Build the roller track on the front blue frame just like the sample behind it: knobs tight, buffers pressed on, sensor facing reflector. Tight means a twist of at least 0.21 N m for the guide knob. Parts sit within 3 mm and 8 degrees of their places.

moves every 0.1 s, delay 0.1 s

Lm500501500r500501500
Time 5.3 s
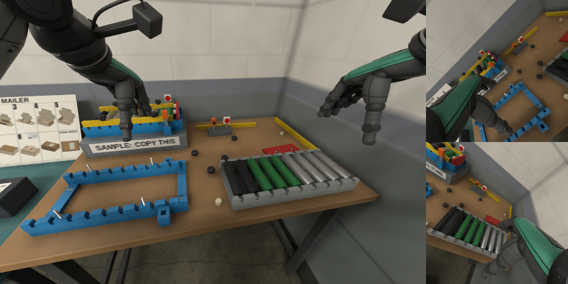C533 R565534321500600500496500600096t515488623i521606624m504606625r487607622l472604602e620505233 L458537328500600500504500400096t515512623i521394624m504394625r487393622l472396602e399543279 E497523

R504503498 L500501499500501500500t500494501i500506501m500506500r500506500l500504502
R509507494 L501502498500503500500t500489501i500511501m500512500r500512500l500509504e495498496
R516514490 L501504497500505500500t500488501i500512501m500512500r500512500e492497494
R522519486 L501505496500507500500t500487500i500512500m500512500r500512500l500504502e491499492
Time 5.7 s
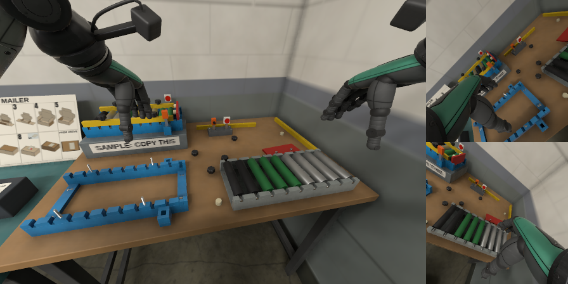C533 R568536320500600500496500600096t515488623i521606624m504606625r487607622l472604602e621509232 L458538328500600500501500400086t515504624i521403626m504403625r488402622l472402605e398543278 E497523

R523522485 L501506496500507500500t500488500i500511500m500512500r500512500l500506503e490499492
R521521486e505589522 L502505497500507500500t500488500i500511500m500512500r500512500l501510503e490497491
R521523486e494583519 L501506497500508500500t500488500i500511500m500512500r500512500l501515502e490497491
R525523484e487571506 L500505496500508499500t500499500i500501500m500501500r500505500l500510501e488495488
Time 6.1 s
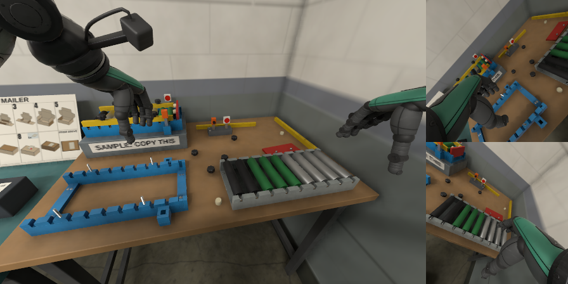C533 R577545314499600501495499600096t515488623i521606624m504606625r487607622l472604602e627541237 L459540326499600500490500400056t515489624i521418626m504418625r488417622l473412609e394542275 E497523

R529525480e486557490 L501508494500509499500t500489499i500505499m500502499r500505500l500507500e488496487
R531527478e488543474 L502507494500510500500t500499500i500504500m500504500r500503500l500502500e490499489
R531531479e488534463 L501508494500509500500t500497500m500505500r500504500l500504500
R528532481e488527460 L501508495500509500500t500499500i500503500m500504500r500502500
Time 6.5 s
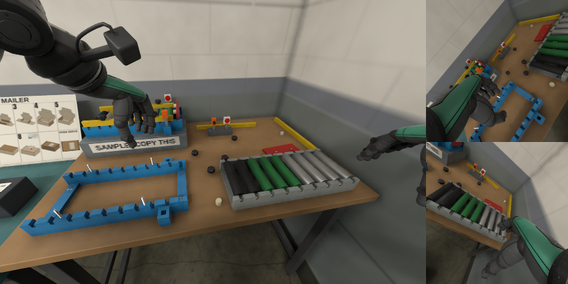C533 R589556305499600501496499600096t515488623i521606624m504606625r487607622l472604602e621568234 L459544324499600500477499403044t515482624i521424625m504423625r488424622l473421609e389541270 E497523

R525531482e486524462 L502508495500509500500t500489498i500505499
R521533483e484521462 L501509496500509500500t500499500i500501500
R517533484e481518462 L501507496500510500500t500496500i500503500m500502500
R512534485e477518467 L501507495500510499500t500504501i500498500m500501500
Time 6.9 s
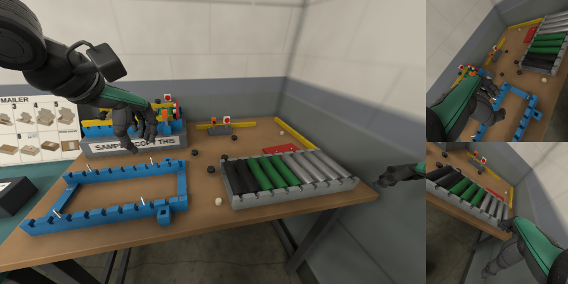C533 R600571298499600500496500600096t515488623i521606624m504606625r487607622l472604602e614580217 L460547322499600500463500407036t515477624i521427625m504425625r488425622l473423609e387543267 E497523

R507535486e475519471 L502507494500509499500i500499500
R503536487 L501508495500509500500
R502536488 L501508496500509500500e498509496
R499536489 L502508496500510500500t500501500e499510496
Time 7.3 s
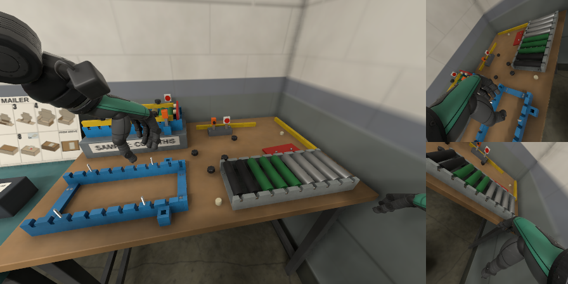C533 R603586292500600500496500600096t515488623i521606624m504606625r487607622l472604602e603588204 L461551320500600500450500413039t515480624i521426625m504426625r488425622l473423609e385545264 E497523

R496538489 L502508495500510500500
R493539488 L502508494500509500500
R490539488 L502508495500509500500
R488538489 L501508495499509500500
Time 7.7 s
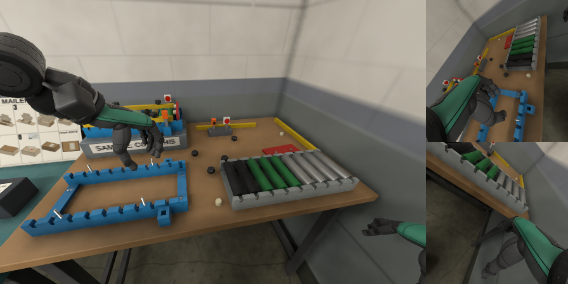C533 R600604287500600500496500600096t515488623i521606624m504606625r487607622l472604602e590592192 L462555318500600500438500421039t515480624i521426625m504426625r488425622l473423609e384549262 E497523

R487539489 L501508495499509500500
R486540488e479488472 L501508495500510500500
R484540488e490479471 L501508496500510500500
R482539488e494478475 L502507495500509500500
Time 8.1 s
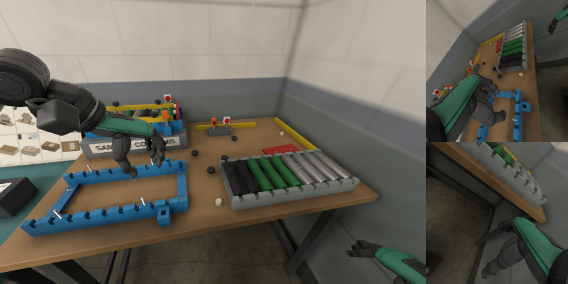C533 R594621282500600500496500600096t515488623i521606624m504606625r487607622l472604602e578591181 L462558316499600500427500431039t515480624i521426625m504426625r488425622l473423609e383551260 E497523

R481539489e498479480 L502507495500509500500
R480539489e495485485 L501508495500510500500
R480538489e497487489 L501508495500509500500
R479537488e496490491 L501508495500509499500
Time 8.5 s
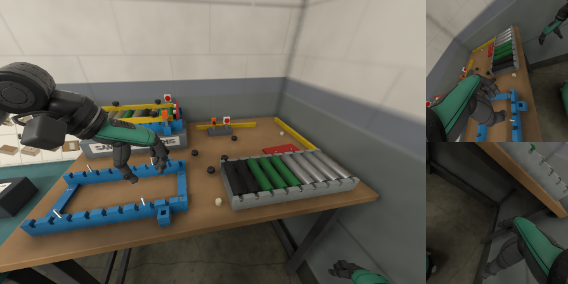C533 R586638277500600500496500600096t515488623i521606624m504606625r487607622l472604602e576582172 L463562314499600500418499443039t515480624i521426625m504426625r488425622l473423609e382552259 E497523

R479537486e498492493 L501508495500510500500
R479537487e496496495 L502508495500510500500
R480536489e498499499 L502507496500509500500
R481533490e499501501 L501507496500508500500
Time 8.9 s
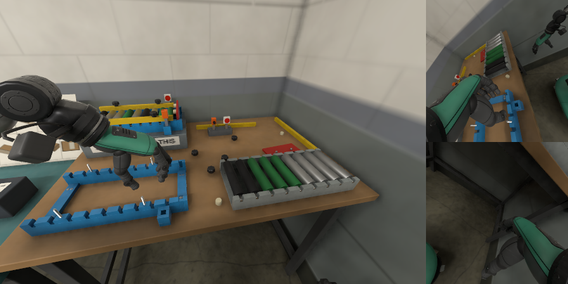C533 R577654272500600500496500600096t515488623i521606624m504606625r487607622l472604602e575579168 L463565312500600500411500455039t515480624i521426625m504426625r488425622l473423609e382554257 E497523

R483530491e501503502 L501507497499507500500
R488523494e499504502 L501505498500506500500
R492516496e496504501 L501503498500504500500
R495508497 L501501498500502500500
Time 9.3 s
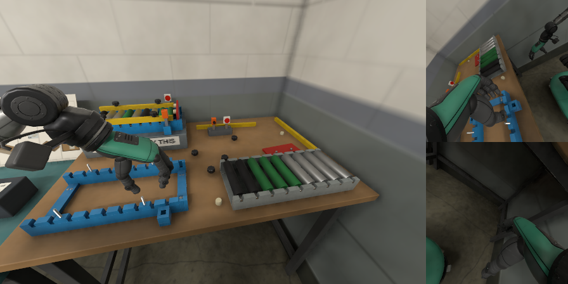C533 R570666269500600500496500600096t515488623i521606624m504606625r487607622l472604602e574580169 L464568310500600500407500464039t515480624i521426625m504426625r488425622l473423609e382555257 E497523

hold
hold
hold
B502498499
B508490495
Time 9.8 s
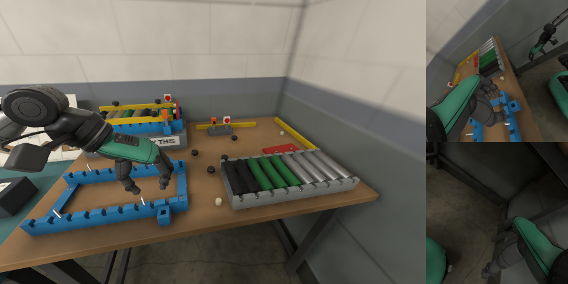C533 R570667268500600500496500600096t515488623i521606624m504606625r487607622l472604602e573580169 L464568310500600500406500465039t515480624i521426625m504426625r488425622l473423609e382555257 E497523

B516479489
B524469484
B531461479
B535455476
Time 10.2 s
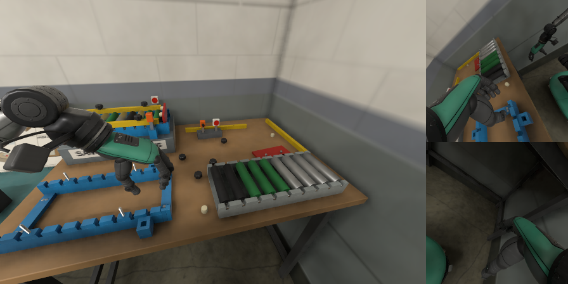C533 R570667268500600500496500600096t515488623i521606624m504606625r487607622l472604602e572581168 L464568310500600500406500465039t515480624i521426625m504426625r488425622l473423609e380556254 E497523

B536453476
B534455477
B531459479
B526467482
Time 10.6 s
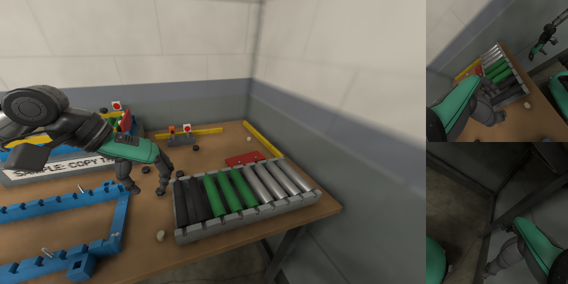C533 R569668268499600500496500600096t515488623i521606624m504606625r487607622l472604602e571580167 L464568310499600500406499465039t515480624i521426625m504426625r488425622l473423609e379555254 E497523

L498499499 B518477487
B509488494
hold
hold
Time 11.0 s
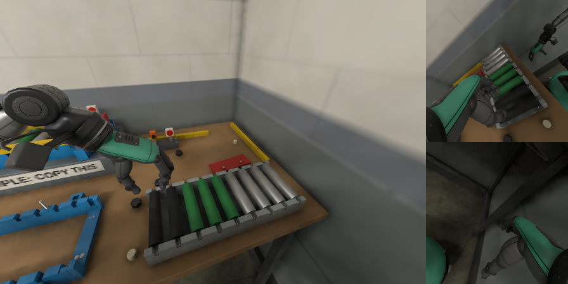C533 R569668268499600500496500600096t515488623i521606624m504606625r487607622l472604602e572580168 L464568310499600500406499465039t515480624i521426625m504426625r488425622l473423609e381555256 E497523

hold
hold
hold
hold
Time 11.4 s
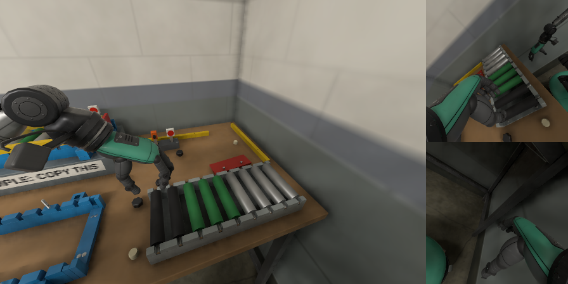C533 R569667268500600500496500600096t515488623i521606624m504606625r487607622l472604602e573580169 L464568310500600500406500465039t515480624i521426625m504426625r488425622l473423609e382555257 E497523

hold
E504503
E524517
E554538
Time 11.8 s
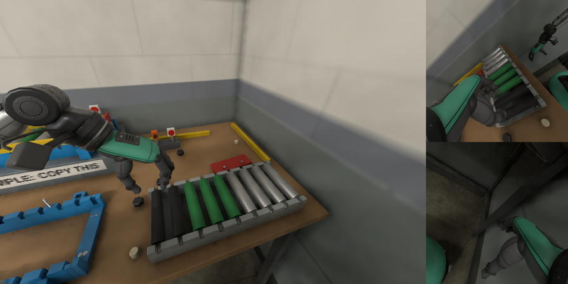C533 R570667267500600500497500600096t515488623i521606624m504606625r487607622l472604602e573580169 L465568311500600500406500466039t515480624i521426625m504426625r488425622l473423609e382555258 E498524

E581557
E591565
E580557
E551536
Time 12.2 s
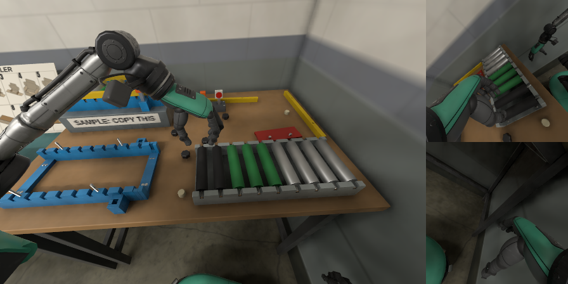C546 R579663245500600500528500596096t515488623i521606624m504606625r487607622l472604602e550576151 L493563319500600500400500497039t515480624i521426625m504426625r488425622l473423609e398551295 E517537

hold
hold
hold
hold
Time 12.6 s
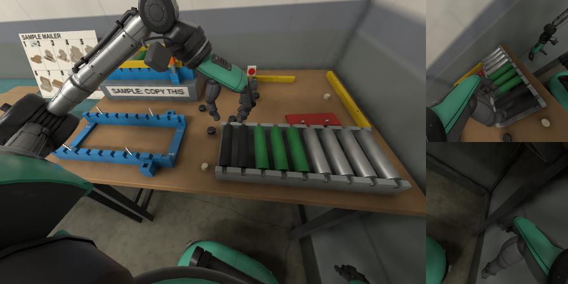C551 R580661236500600500540500592096t515488623i521606624m504606625r487607622l472604602e540574146 L504562320500600500400500510039t515480624i521426625m504426625r488425622l473423609e407549309 E524542

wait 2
L500504500t500497500i500503500m500502500r500503500l500503500
L499508500500501500500t500494499m500501500
L498513499t500498500i500501500m500501500r500502500l500501500
L498517500500501500500t500494499i500503500m500501500l500501500
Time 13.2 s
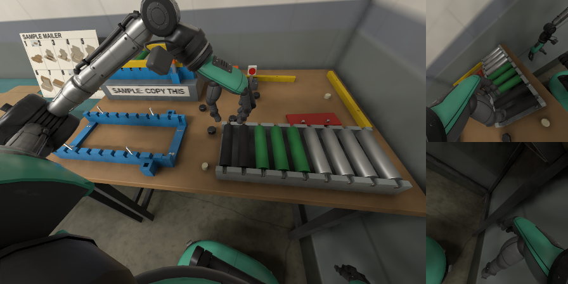C551 R580661236500600500540500592096t515488623i521606624m504606625r487607622l472604602e540574146 L504563321500600500401500511035t515478624i521428625m504427625r488427622l473426609e407550308 E524542

L498520501500501500500t501488498i500506499m500504500
L497522500500501500500t500499500i500501500m500500501
L498522499500501500500t500506501i500498500m500500501
L499520500500501500500m500499500
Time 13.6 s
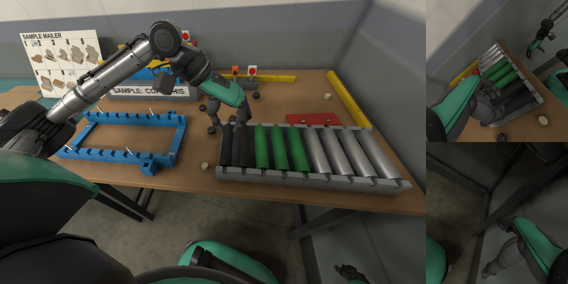C551 R580661236500600500540500592096t515488623i521606624m504606625r487607622l472604602e540574146 L503572320500600500401500512023t516469623i521433625m504430625r488428622l473426609e404552306 E524542

L499517500
L500514499
L500511499
L500508499
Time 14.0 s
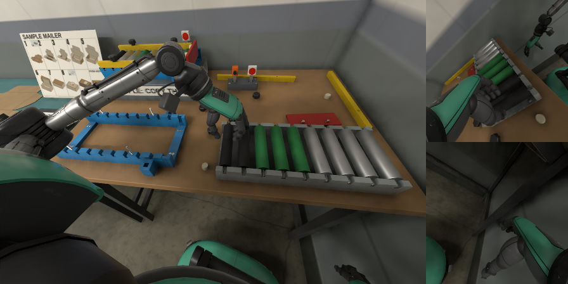C551 R580661236500600500540500592096t515488623i521606624m504606625r487607622l472604602e540574146 L503580320499600500401499513034t515478624i521429625m504429625r488428622l473426609e402554304 E524542

L500505500
hold
hold
hold
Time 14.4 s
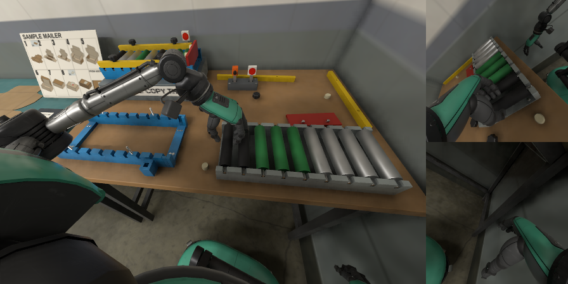C551 R580661236500600500540500592096t515488623i521606624m504606625r487607622l472604602e540574146 L503582320500600500401500513034t515478624i521429625m504429625r488428622l473426609e402554303 E524542

hold
hold
L501499500
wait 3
L500501500
L499503500
L499504500
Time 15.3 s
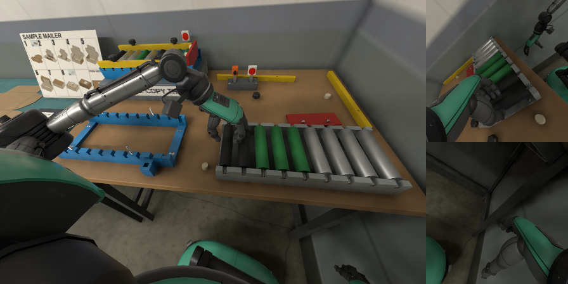C551 R580661236500600500540500592096t515488623i521606624m504606625r487607622l472604602e540574146 L503582320500600500401500513034t515478624i521429625m504429625r488428622l473426609e402554303 E524542

L500504500
L500505500
L500505500
L499505500
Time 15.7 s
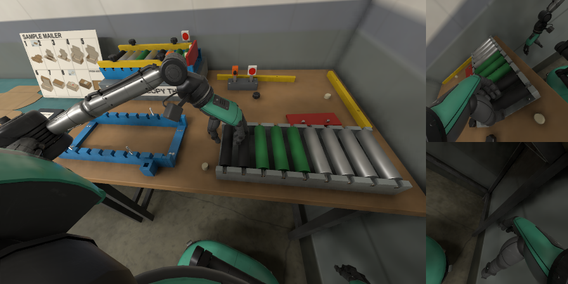C551 R580661236500600500540500592096t515488623i521606624m504606625r487607622l472604602e540574146 L503584320500600500401500513034t515478624i521429625m504429625r488428622l473426609e401555303 E524542

L499505500
L499505499
hold
Lm500497501
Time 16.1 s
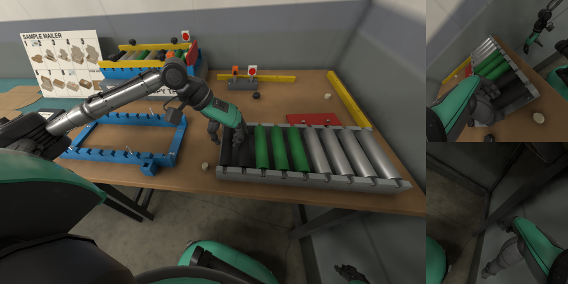C551 R580661236500600500540500592096t515488623i521606624m504606625r487607622l472604602e540574146 L503586321500600501401500513033t515478624i521429625m504431625r488428622l473426609e401555302 E524542

hold
Lm500496501
Lt500495500i500504500m500498501r500505500l500505500
hold
Lt500495500i500499500r500505500l500505500
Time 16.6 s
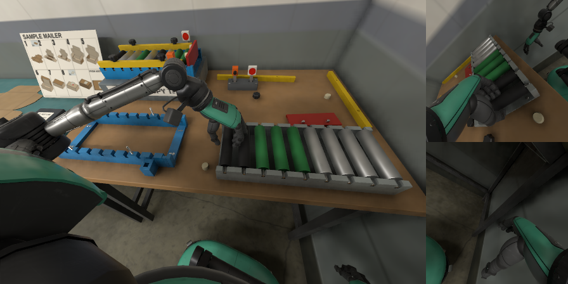C551 R580661236500600500540500592096t515488623i521606624m504606625r487607622l472604602e540574146 L503586320500600501401500513032t515477624i521430625m504431624r488429622l473428609e401555302 E524542

Lt500496500r500505500l500505500
L500502500t500496500r500501500l500505500
Lt500496499i500503500m500500501r500502499l500501500
Lt501484495i500510498m500503499r500504499
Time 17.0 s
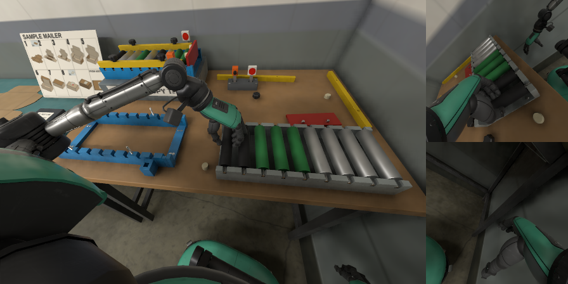C551 R580661236500600500540500592096t515488623i521606624m504606625r487607622l472604602e540574146 L503586320500600501401500513027t515472625i521429625m504431625r487433622l473435609e401555302 E524542

Lt502473490i500515496m500507498r500505499l500498500
Lt503470488i499515496m500508498
Lt503470488i499515496m500508498r501506498l500501500
Lm500509497
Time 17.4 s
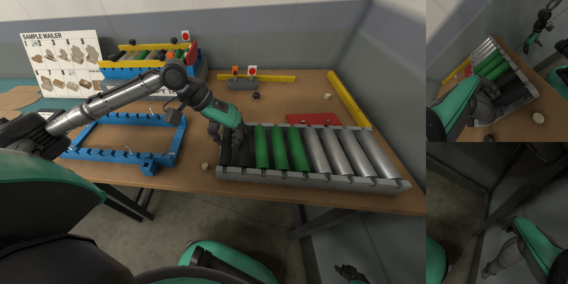C551 R580661236500600500540500592096t515488623i521606624m504606625r487607622l472604602e540574146 L503586320500600501401500513023t515470624i521433625m504432625r487433622l473433609e401555302 E524542

hold
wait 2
L500500500
L500499500
L500496500
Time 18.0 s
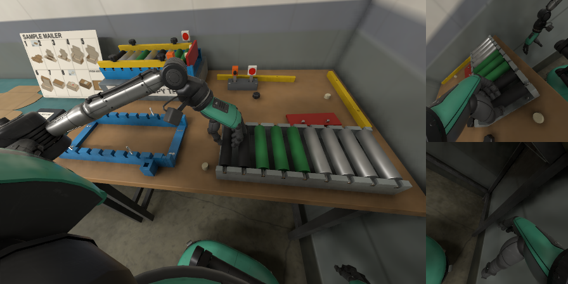C551 R580661236500600500540500592096t515488623i521606624m504606625r487607622l472604602e540574146 L503586320500600500401500513022t515470624i521433625m504433625r488434622l473435609e401555302 E524542

L500493500
L500491500t503470488i500517495m501511497r500504499l500501500
L500490500
L500490500
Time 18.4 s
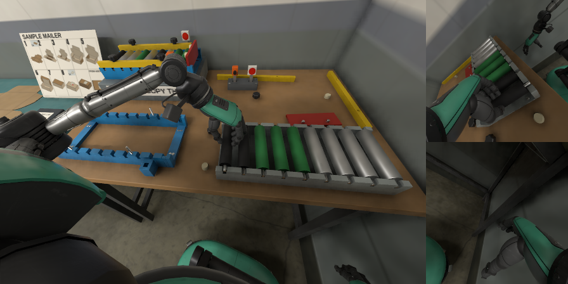C551 R580661236500600500540500592096t515488623i521606624m504606625r487607622l472604602e540574146 L503584320500600500401500513022t515469624i521432625m504432625r488435621l473435609e401554303 E524542

L500489500
L500490500
L500491500
L500492500
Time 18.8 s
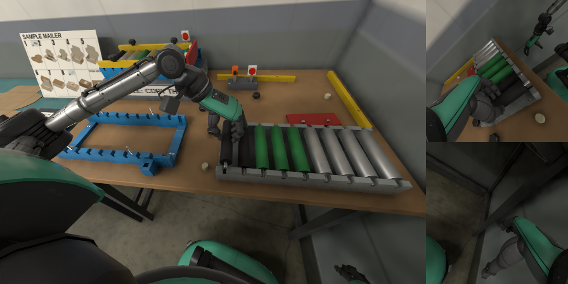C551 R580661236500600500540500592096t515488623i521606624m504606625r487607622l472604602e540574146 L503580320500600500401500513021t516469624i521432625m504432626r488436621l473436609e402554303 E524542

L500493500
L500495500
L500496500i499518494m500512495l500501500
hold
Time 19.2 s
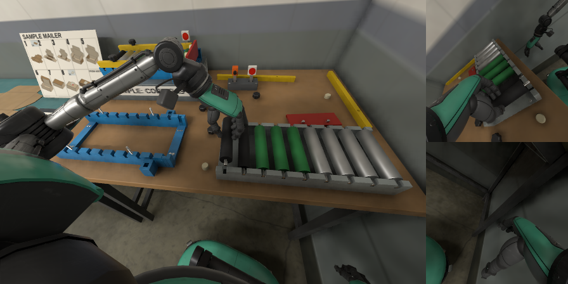C551 R580661236500600500540500592096t515488623i521606624m504606625r487607622l472604602e540574146 L503577320500600500401500513021t516469624i521432625m504432626r488436621l473436609e402553304 E524542

hold
hold
hold
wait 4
L500491499
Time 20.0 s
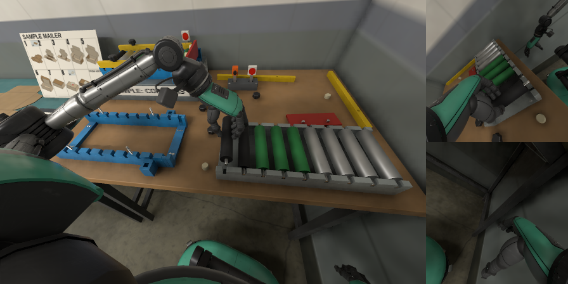C551 R580661236500600500540500592096t515488623i521606624m504606625r487607622l472604602e540574146 L503577320500600500401500513021t516469624i521432625m503433625r488436621l473437609e402553304 E524542

L500483499
L498480500
L495480501
L486483503500500501500
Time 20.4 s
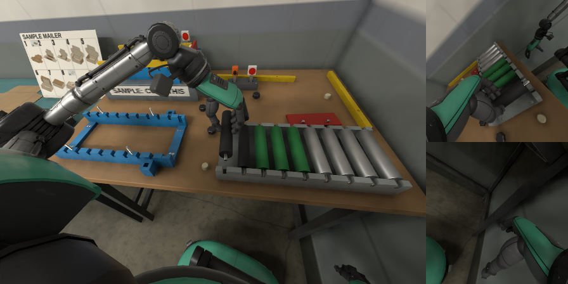C551 R580661236500600500540500592096t515488623i521606624m504606625r487607622l472604602e540574146 L502570320500600500401500513021t516469624i521432625m503433625r488436621l473437609e403552305 E524542

L477487505500500503500
L468492505501500503500
L463496506501500503500t501471488m501512495r500501500
L462498505501501503500
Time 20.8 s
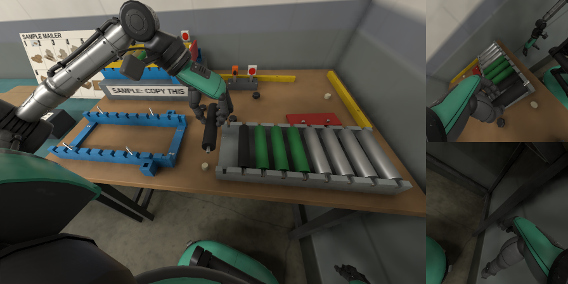C551 R580661236500600500540500592096t515488623i521606624m504606625r487607622l472604602e540574146 L491566322496600502401496513021t516469624i521432625m503433625r488436621l473437609e397547302 E524542

L462499505501501503500
L463499506500500503500
L463499506500500503500
L464499506501501503500
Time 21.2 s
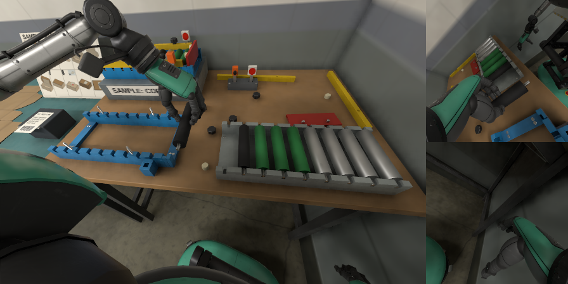C551 R580661236500600500540500592096t515488623i521606624m504606625r487607622l472604602e540574146 L474565325492600502401492513021t516469624i521432625m504433625r488436621l473437609e386536290 E524542

L465499506501501503500
L465499506501500503500e491477475
L464499506501500504500e493481477
L463499506
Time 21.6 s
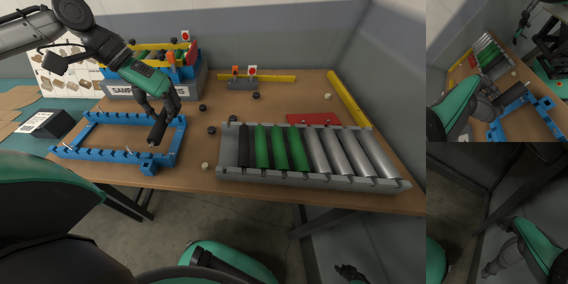C551 R580661236500600500540500592096t515488623i521606624m504606625r487607622l472604602e540574146 L458565328488599504402488514021t516469624i521433625m504433625r488436621l473437609e380522278 E524542

L462500505500500503500
L462500506500501504500
L463499507501501504500
L464499507501500503500
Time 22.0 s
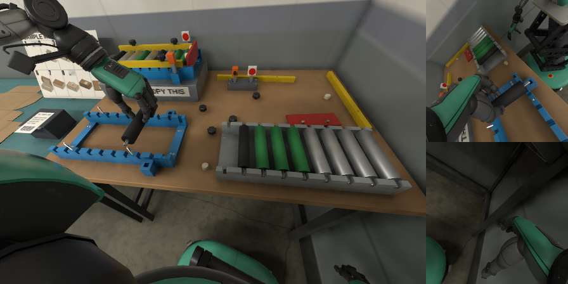C551 R580662236500600500540500592096t515488623i521606624m504606625r487607622l472604602e540575146 L442566331484599505403483515021t516469624i521433625m504433625r488436621l473437609e378515269 E524542

L464499507501500503500
L464499507501500503500t501471488m501513494
L464499506501501504500
L464499506
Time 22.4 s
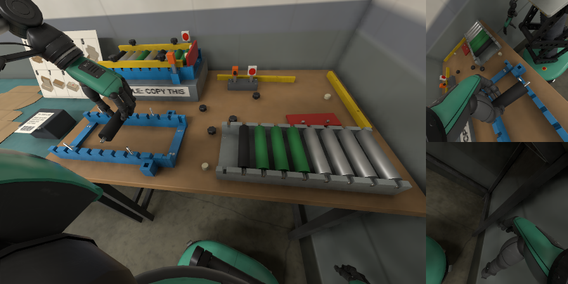C551 R580662236500600500540500592096t515488623i521606624m504606625r487607622l472604602e540574146 L426566334480598507403479515021t516469624i521433625m504433625r488436621l473437609e378512263 E524542

L464500506501500503500
L464500507501500504500
L464499508501500504500
L464499508500500503500
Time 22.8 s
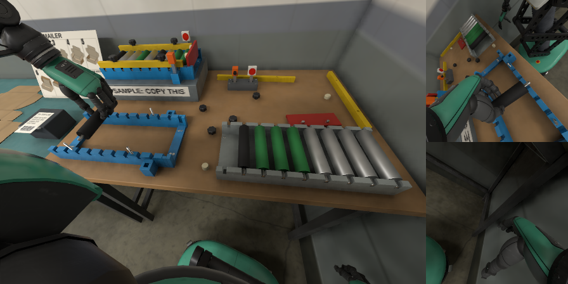C551 R580662236500600500540500592096t515488623i521606624m504606625r487607622l472604602e540575146 L409566337476597509404475515021t515469624i521433625m504433625r488436621l473437609e378511261 E524542

L464499508501501503500
L464499508501501503500
L463499507501500504500
L461500506501500504500
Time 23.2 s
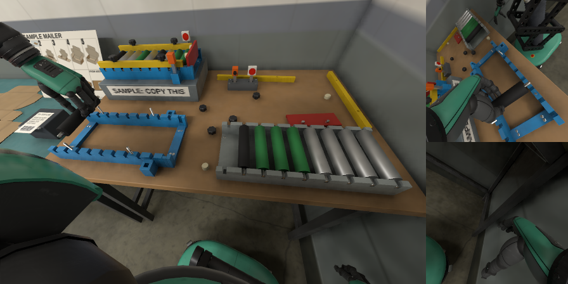C551 R580662236500600500540500592096t515488623i521606624m504606625r487607622l472604602e540574146 L393566341472596510406471516021t515469624i521433625m504433625r488436621l473437609e378511261 E524542

L460501506501501503500
L466505505501501503500
L475509503501500503500
L486512502
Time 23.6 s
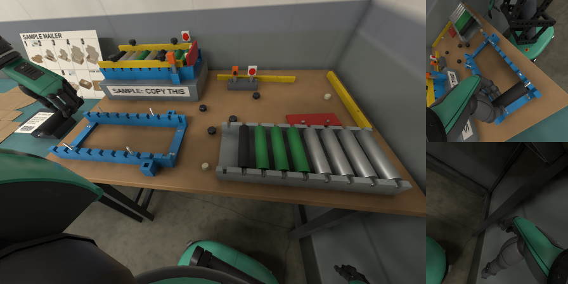C551 R581662236500600500540500592096t515488623i521606624m504606625r487607622l472604602e540574146 L377568343468594511407467516020t515469624i521433625m504433625r488436621l473437609e378513263 E524542

L494515501
L499515500500500501500
L500513500
L500508500
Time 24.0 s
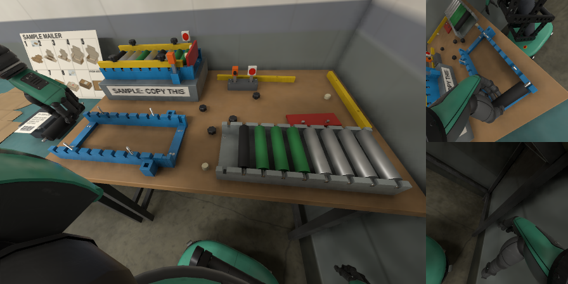C551 R580662236500600500540500592096t515488623i521606624m504606625r487607622l472604602e540574146 L374574344467594511407465515020t515469624i521433625m504433625r488436621l473437609e378514264 E524542

L501502499
hold
hold
L500499500
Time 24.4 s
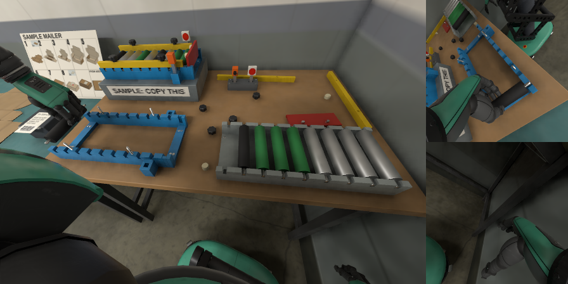C551 R580662236500600500540500592096t515488623i521606624m504606625r487607622l472604602e540575146 L374576343467594511408465515020t515469624i521433625m504433625r488436621l473437609e378514264 E524542

L500501500
L499504500499499500500
L499505500498498500500
L499504500
L500504500
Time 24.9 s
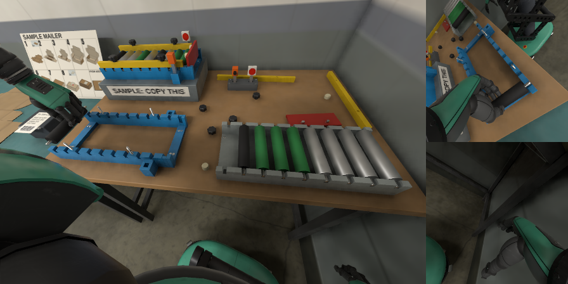C551 R580662236500600500540500592096t515488623i521606624m504606625r487607622l472604602e540575146 L374577343467594509407465514020t515469624i521433625m504433625r488436621l473437609e378515265 E524542

L501504499
L501504499
L500504500
L500504500
